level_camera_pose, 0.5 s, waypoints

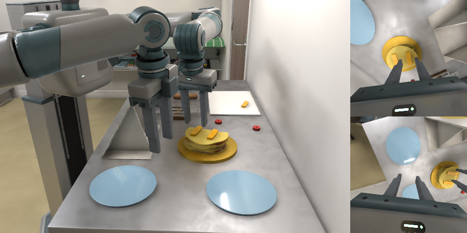R -39 329 604, 5 99 10, 46 -11 88, 50. L 56 379 822, 8 98 15, -88 0 47, 44. Camera 478, -1 41 91, 100 2 0
R490582401505599510546489588050 L514595455508598515412500547044

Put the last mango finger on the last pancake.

L533595487519598509451502587075
